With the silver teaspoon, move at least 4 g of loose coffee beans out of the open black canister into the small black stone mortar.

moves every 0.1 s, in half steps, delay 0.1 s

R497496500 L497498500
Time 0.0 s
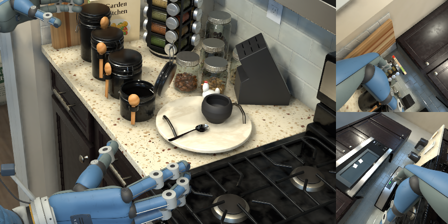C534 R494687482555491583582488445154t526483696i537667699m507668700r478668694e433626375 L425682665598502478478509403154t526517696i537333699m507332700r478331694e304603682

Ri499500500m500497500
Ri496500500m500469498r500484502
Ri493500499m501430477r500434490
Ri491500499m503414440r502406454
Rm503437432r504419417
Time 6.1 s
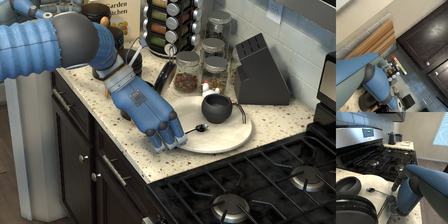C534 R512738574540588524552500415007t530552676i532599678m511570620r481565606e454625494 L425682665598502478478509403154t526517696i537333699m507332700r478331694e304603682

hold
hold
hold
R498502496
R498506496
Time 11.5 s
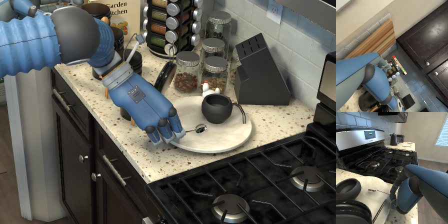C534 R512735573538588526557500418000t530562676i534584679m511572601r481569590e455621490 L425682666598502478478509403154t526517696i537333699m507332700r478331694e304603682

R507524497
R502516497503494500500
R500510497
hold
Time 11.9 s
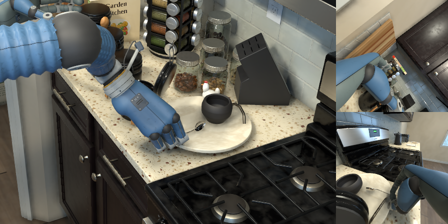C534 R513739573537588529561500421000t530562676i534584678m511572601r481569590e456623489 L425682666598502478478509403154t526517696i537333699m507332700r478331694e304603682

R498500496500500500500
hold
hold
Ri501496498m500499501
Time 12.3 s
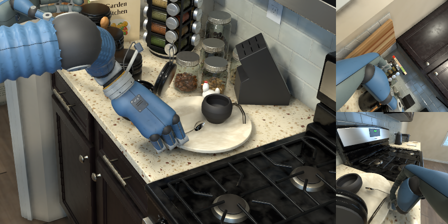C534 R513739573537588529561500421000t530562676i534584678m511572601r481569590e456623489 L425682665598502478478509403154t526517696i537333699m507332700r478331694e304603682

Rt500502499i500500499m500501506r500498507
Rt500499500i500503500m500498510r500498508
Rt500490500i498511500m500500509r500498508
Rt500488501i498513500m500496508r500499508
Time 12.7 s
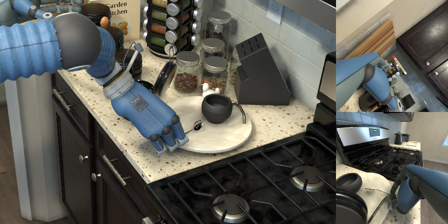C534 R512740573537588529561500421000t530560676i534588678m511571610r481566598e456623489 L425682665598502478478509403154t526517696i537333699m507332700r478331694e304603682

Rt500491500m500498507r500498508
Rm500498506
Rr500499503
Rm499501503
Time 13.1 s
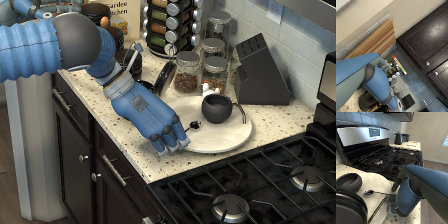C534 R512739573537588529561500421007t530551676i532599678m511569619r481564606e456623489 L425682665598502478478509403154t526517696i537333699m507332700r478331694e304603682

hold
hold
Rm500501501
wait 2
R504498498500490500500
R510498500500480500500
R514496500500472500500
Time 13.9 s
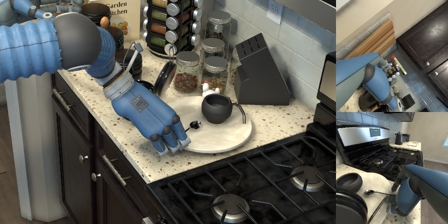C534 R513740573536588530564500423007t530551676i532599678m511570620r481564606e456623488 L425682666598502478478509403154t526517696i537333699m507332700r478331694e304603682

R512496501500470500500
R507494500502478501500
hold
hold
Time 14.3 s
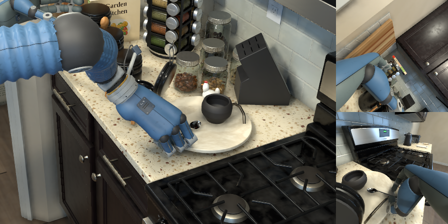C534 R515739574531589534574500433007t530551676i532599678m511570620r481564606e458620483 L425682665598502478478509403154t526517696i537333699m507332700r478331694e304603682

hold
hold
R500498497
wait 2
R500500497
R500504497
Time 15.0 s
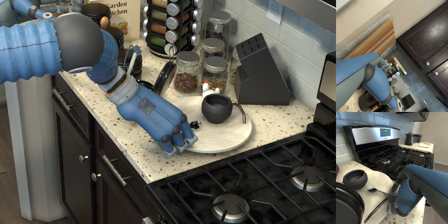C534 R515740574531589535574500433007t530551676i532599678m511570620r481564606e458621483 L425682665598502478478509403154t526517696i537333699m507332700r478331694e304603682

R500508497
R498510496
R500496497
R498496496t500501501
